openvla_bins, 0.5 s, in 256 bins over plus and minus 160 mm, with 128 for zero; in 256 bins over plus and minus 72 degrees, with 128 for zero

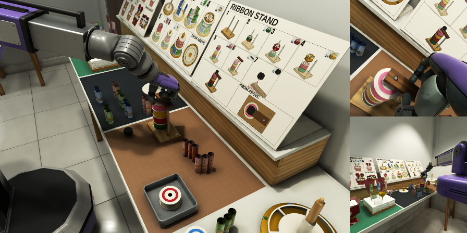R -35 -45 842, -5 79 61, 89 -25 38, 5, tips 18 29 104, 18 66 105, 7 32 73, -8 29 66, -17 31 58. Base. Camera 616, 0 -79 -61

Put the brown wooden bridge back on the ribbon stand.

127 135 134 127 128 127 0 128 128 128 128 128 128 128 128 128 128 128 128 128 128 128 128 128 128
